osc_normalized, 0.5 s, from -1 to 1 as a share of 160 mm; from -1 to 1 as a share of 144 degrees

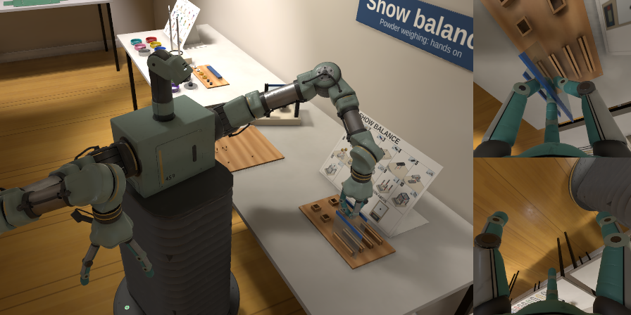R 340 -330 272, -1 0 -100, 0 100 0, 142, tips 0 -82 147, 71 41 147, -71 41 147. L 495 398 114, 0 0 -100, 25 97 0, 0, tips 0 10 146, 6 -4 146, -6 -4 146. Base. Camera 1001 -544 1029, -62 54 -58, 64 77 2

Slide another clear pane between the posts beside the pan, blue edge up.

[-0.008, 0.004, 0.004, 0.000, -0.001, 0.000, -1.00, 0.000, 0.000, 0.000, 0.000, 0.000, 0.000, 0.000, 0.000, 0.000, -0.008, 0.002, 0.004, 0.000, 0.000, 0.000, 1.00, 0.000, 0.000, 0.000, 0.000, 0.000, 0.000, 0.000, 0.000, 0.000, -0.751, 0.145, 0.000]
